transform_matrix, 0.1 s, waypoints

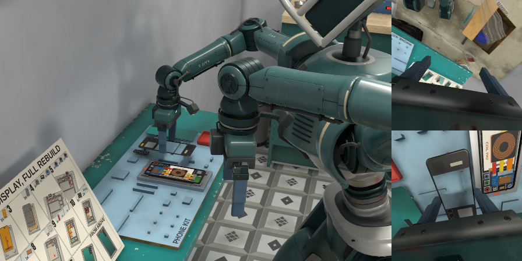R 397 -408 844, 0 0 -100, 35 94 0, 75. L 306 282 1098, 0 0 -100, 0 100 0, 110. Base. Camera 456 1147 1625, -8 -90 -43, -100 7 4
right matrix: -0.937 0.350 -0.001 0.397 0.350 0.937 -0.004 -0.408 -0.001 -0.004 -1.000 0.844; gripper: 0.075
left matrix: -1.000 0.000 0.000 0.306 0.000 1.000 0.000 0.282 0.000 0.000 -1.000 1.098; gripper: 0.110
base: 0.000 0.000 0.000

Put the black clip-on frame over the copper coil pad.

right matrix: -0.937 0.350 -0.001 0.382 0.350 0.937 0.000 -0.318 0.001 0.000 -1.000 0.840; gripper: 0.069
base: 0.000 0.001 0.001
